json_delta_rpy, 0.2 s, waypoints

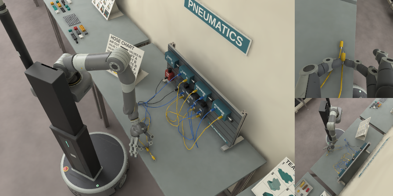R -2 -542 38, -40 -57 -72, -88 45 13, 5, tips 0 -18 159, 30 95 176, 0 11 162, -30 94 177. Base. Camera -719 -960 1515, 57 31 -76, 46 -89 -2

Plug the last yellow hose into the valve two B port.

{"arm": {"position": {"x": -6.1, "y": 10.9, "z": -21.1}, "rotation": {"roll": -0.6, "pitch": 0.4, "yaw": -2.5}, "grip": 0.00, "thumb": {"thumb_x": 0.0, "thumb_y": 12.1, "thumb_z": -7.2}, "index": {"index_x": 0.0, "index_y": 0.1, "index_z": -0.3}, "middle": {"middle_x": 0.0, "middle_y": -18.9, "middle_z": -12.0}, "ring": {"ring_x": 0.0, "ring_y": -0.1, "ring_z": 0.1}}}
